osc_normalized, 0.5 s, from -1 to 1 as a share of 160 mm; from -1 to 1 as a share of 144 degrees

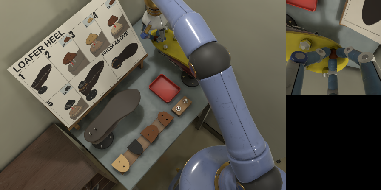R 618 -227 156, -1 1 -100, 97 -24 -1, 13, tips 0 -15 146, 12 8 146, -13 6 146. Base. Camera 206 227 1008, 30 -26 -92, -74 -68 -5

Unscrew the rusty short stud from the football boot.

[-0.002, 0.001, 0.001, 0.003, 0.001, 0.299, 1.00, 0.000, 0.013, -0.011, -0.002, -0.005, -0.006, 0.005, -0.001, -0.007, 0.000, 0.000, 0.000]
